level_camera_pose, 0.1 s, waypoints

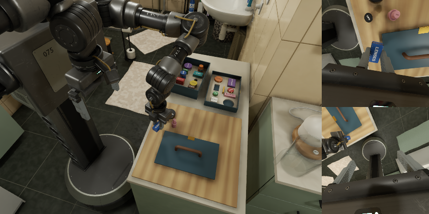R -158 408 367, 0 100 0, -50 0 -86, 110. L -8 771 541, 0 100 0, 79 0 -62, 27. Camera 868, 0 77 64, 100 0 0
R461602342500600500450500414110 L498693385500600500579500438027

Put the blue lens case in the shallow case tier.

R461602342500600500450500413110 L519692391500600500578500437001
